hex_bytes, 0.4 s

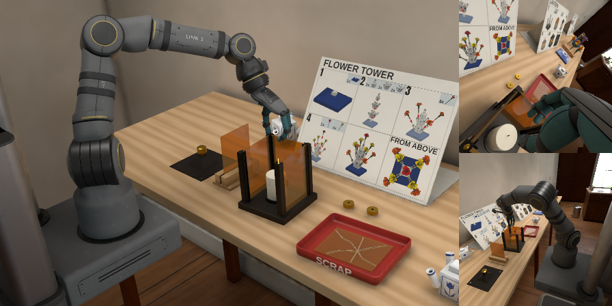R 50 599 1267, -9 99 9, 72 13 -69, 27, tips 12 19 104, 20 58 105, 5 59 106. Base. Camera 793, -4 45 89, 100 10 0

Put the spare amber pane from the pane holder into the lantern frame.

8BF38B88F70480A826AB4800800800800800800800800800800800800
